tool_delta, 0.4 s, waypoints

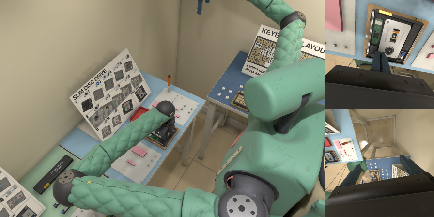R 215 753 1288, 0 100 0, 44 0 90, 110. L 16 1140 739, 0 100 0, 54 0 84, 4. Camera 1978, 0 78 63, 100 0 0

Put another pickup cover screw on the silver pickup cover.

R500500500 L501500503500500501496
